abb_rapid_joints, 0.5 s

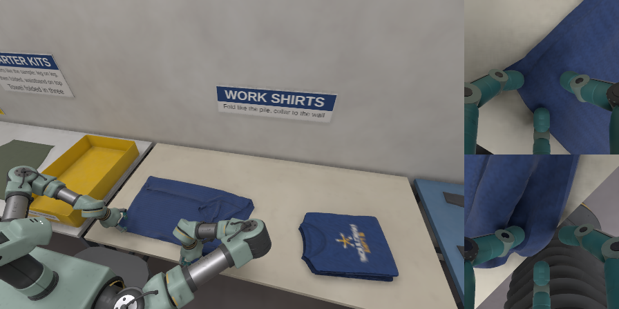R joints 100 50 -124 138 -128 81 56, 330 -224 32, 0 0 -100, -98 -18 0, 40, tips 0 -28 147, 24 14 147, -24 14 147. L joints 101 43 -128 134 -148 76 72, 419 206 26, 31 0 -95, 94 -14 30, 42, tips 0 29 146, 25 -14 147, -25 -15 146. Torso joints 328. Base. Camera -67 -540 1045, 72 22 -66, 26 -97 -4
T_ROB_R: MoveAbsJ [100.2,49.5,-123.6,138.0,-128.3,80.6,56.4], vmax, fine, tool0;
T_ROB_R: g_MoveTo 39.8;
T_ROB_R: Set_thumb [0.0,-27.9,146.5];
T_ROB_R: Set_index [24.2,13.9,146.7];
T_ROB_R: Set_middle [-24.2,13.9,146.6];
T_ROB_L: MoveAbsJ [101.3,43.0,-128.5,133.8,-147.5,76.0,71.6], vmax, fine, tool0;
T_ROB_L: g_MoveTo 42.3;
T_ROB_L: Set_thumb [0.0,29.2,146.4];
T_ROB_L: Set_index [25.0,-14.3,147.0];
T_ROB_L: Set_middle [-25.5,-14.7,146.4];
Set_torso [327.6];
Set_base [0.0,0.0,0.0];

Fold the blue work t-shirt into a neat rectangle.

T_ROB_R: MoveAbsJ [98.7,49.3,-124.1,137.3,-129.9,79.8,56.9], vmax, fine, tool0;
T_ROB_R: g_MoveTo 40.3;
T_ROB_R: Set_thumb [0.0,-28.1,146.6];
T_ROB_R: Set_index [24.3,14.2,146.5];
T_ROB_R: Set_middle [-24.2,13.8,146.4];
T_ROB_L: MoveAbsJ [99.5,43.3,-127.9,133.1,-148.9,76.3,71.3], vmax, fine, tool0;
T_ROB_L: g_MoveTo 42.8;
T_ROB_L: Set_thumb [0.0,29.6,146.9];
T_ROB_L: Set_index [24.6,-14.3,146.7];
T_ROB_L: Set_middle [-25.5,-14.8,146.4];
Set_base [-0.2,0.0,0.0];
